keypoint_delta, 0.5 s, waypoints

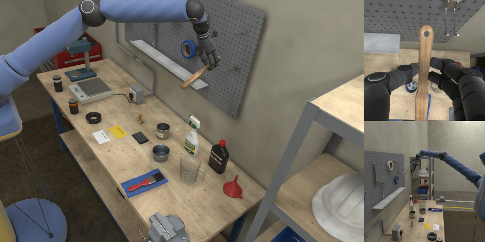R 205 637 1320, 32 92 25, 61 0 -79, 14, tips 0 -20 176, 15 17 177, -15 17 178. Camera 1298, 6 61 79, 99 -10 0

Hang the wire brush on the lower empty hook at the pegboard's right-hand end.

R538516470505502486487502509t500520492i500483493m500484493
